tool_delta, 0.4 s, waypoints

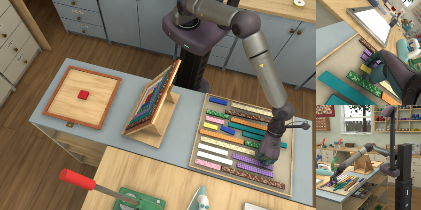R 473 987 259, 0 100 0, -18 0 -98, 25, tips 15 26 124, 24 67 126, 6 66 125, -10 40 66, -21 39 60. Base. Camera 1894, 1 89 45, 100 -1 0

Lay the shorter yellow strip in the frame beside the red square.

R500500501500500500490t500503500i500493500m500495501r500500500l500501499 B500500500
